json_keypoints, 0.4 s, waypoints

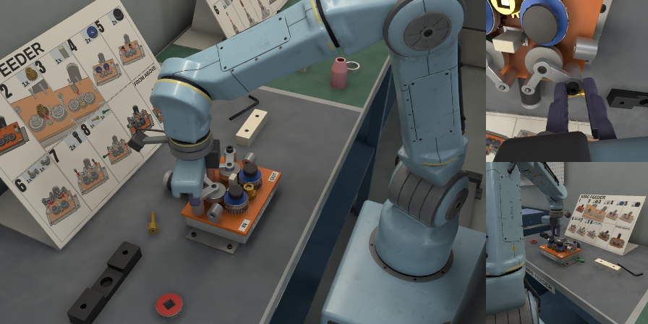R 409 236 85, 0 0 -100, -36 93 0, 18. Camera 63 773 698, 33 -68 -66, -91 -41 -3
{"arm": {"points": [409.0, 235.9, 205.4, 416.0, 218.0, 85.4, 402.3, 253.2, 85.3]}}

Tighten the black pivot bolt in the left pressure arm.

{"arm": {"points": [414.0, 238.6, 204.4, 431.4, 230.2, 84.5, 397.3, 246.6, 84.4]}}
